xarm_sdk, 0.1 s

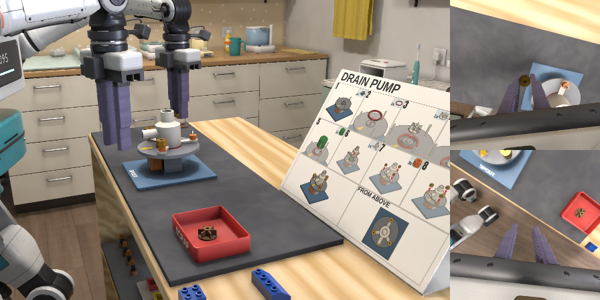R 445 -260 163, 0 0 -100, 71 -71 0, 34. L 543 83 130, 0 0 -100, 67 -74 0, 23. Camera 613 -1081 416, 4 95 -32, 100 -4 0
right.set_servo_cartesian([445.5, -260.1, 162.6, -179.9, 0.1, 44.8])
right.set_gripper_position(226)
left.set_servo_cartesian([543.2, 83.0, 130.0, -179.9, 0.2, 42.0])
left.set_gripper_position(156)

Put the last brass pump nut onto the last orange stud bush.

right.set_servo_cartesian([445.5, -260.0, 162.6, -179.9, 0.1, 44.9])
left.set_servo_cartesian([546.9, 73.7, 135.2, -179.9, 0.2, 50.8])
left.set_gripper_position(0)
